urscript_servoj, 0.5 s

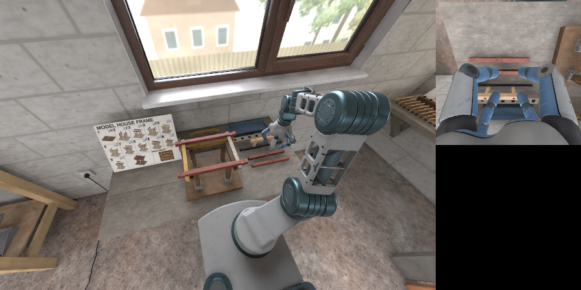R joints 78 -59 14 115 0 51 -63, 422 -275 204, 1 0 -100, 72 70 0, 61, tips 0 -40 158, 40 0 158, 0 40 158, -40 0 158. Torso joints 578. Base. Head -14 52. Camera 13 144 823, 60 -15 -78, -25 -97 0
servoj([1.3599, -1.0311, 0.2379, 2.0070, 0.0019, 0.8856, -1.1023])
rq_move(158)
set_thumb([0.000, -0.040, 0.158])
set_index([0.040, 0.000, 0.158])
set_middle([0.000, 0.040, 0.158])
set_ring([-0.040, 0.000, 0.158])
set_torso([0.578])
set_base([0.000, 0.000, 0.0000])
set_head([-0.2510, 0.9019])

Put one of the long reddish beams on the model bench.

servoj([1.2392, -1.1258, 0.0531, 1.8984, 0.0000, 1.1869, -0.8859])
rq_move(159)
set_torso([0.576])
set_base([0.000, 0.000, -0.0003])
set_head([-0.2525, 0.9014])
